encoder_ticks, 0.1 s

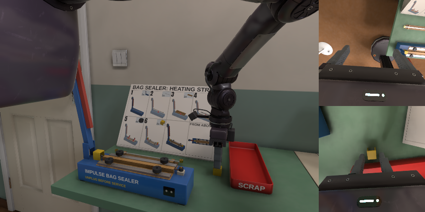R joints 93 48 -124 85 -58 4 39, 504 -320 45, 0 0 -100, 100 -2 0, 36. L joints 138 44 -130 97 -84 32 132, 494 288 347, 0 0 -100, 0 -100 0, 110. Torso joints 776. Base. Camera -130 -349 341, 92 33 -18, 34 -94 0
3110,2597,634,3017,1387,2098,2489,36,3623,2552,567,3146,1094,2410,3550,110,776,0,0,2048

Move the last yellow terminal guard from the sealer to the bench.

3141,2620,650,3068,1352,2097,2508,36,3623,2552,567,3146,1094,2410,3550,110,776,0,0,2048
